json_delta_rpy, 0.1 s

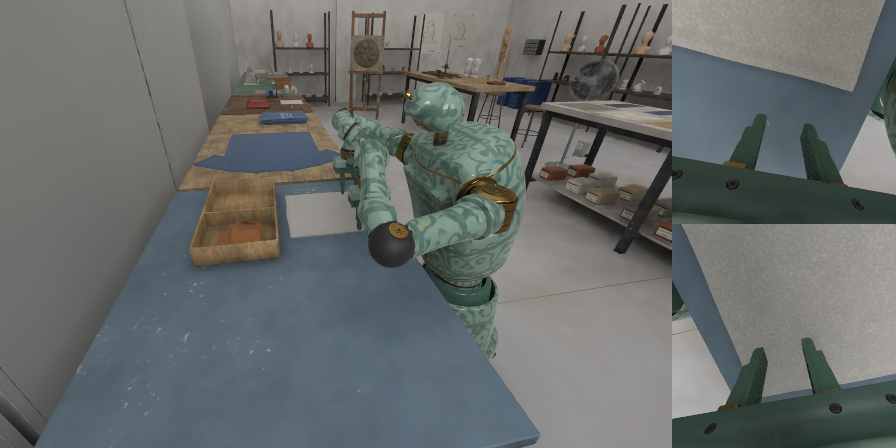R 402 -178 55, 0 0 -100, 100 -2 0, 39. L 407 75 57, -1 -1 -100, -100 0 1, 39. Base. Camera 655 830 525, -17 -84 -51, -98 19 1

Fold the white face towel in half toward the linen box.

{"base": {"forward": -12.7, "left": -14.4, "turn_left": 0.0}}
